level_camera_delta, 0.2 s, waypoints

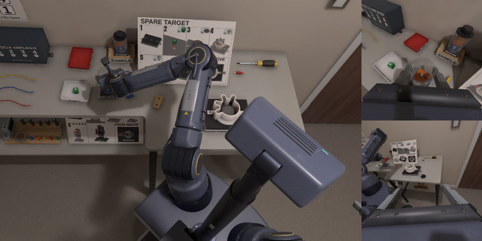R 651 893 250, -34 46 82, 94 11 33, 110. L -225 1116 823, -41 63 66, 85 0 52, 57. Base. Camera 1236, 8 87 48, 100 -9 0

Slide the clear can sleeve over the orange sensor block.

R500500500500500500500 L501524500500500500490 B500500500
